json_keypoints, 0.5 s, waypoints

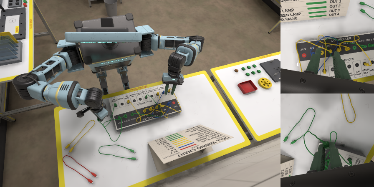R 498 -162 238, 13 -6 -99, -87 -49 -8, 12. L 474 266 282, 40 -15 -90, -35 -94 0, 28. Base. Camera 802 -81 1056, -42 20 -88, 31 95 7
{"right": {"points": [482.7, -154.7, 356.3, 512.1, -154.5, 238.9, 484.5, -170.2, 236.3]}, "left": {"points": [425.4, 284.0, 390.5, 465.3, 243.7, 282.1, 481.8, 288.5, 282.0]}, "base": [0.0, 0.0, 0.000]}

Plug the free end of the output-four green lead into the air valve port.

{"right": {"points": [406.1, -89.9, 336.6, 449.5, -92.0, 224.3, 440.4, -109.8, 222.9]}, "left": {"points": [425.4, 283.9, 390.6, 465.4, 243.6, 282.2, 481.8, 288.4, 282.1]}}
